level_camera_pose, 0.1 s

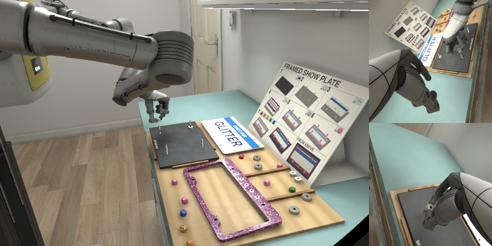R -133 421 1037, 0 100 1, 61 -1 79, 3, tips 18 39 122, 18 67 124, 7 49 68, -11 46 60. L -196 288 1234, 0 100 0, -84 0 54, 14, tips 16 -29 122, 18 -72 123, 7 -47 80, -11 -43 72. Base. Camera 500, -3 39 92, 100 7 0
R467605509500600501561499579003t500500500i500500500m500500500r500500500 L451572559500600500416500554014t500500500i500500500m500500500r500500500 B500500500

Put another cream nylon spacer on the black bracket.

R467607509500600501561499579000t500506498i501492497m500499501r500499500 L451572559500600500416500554015m500500501
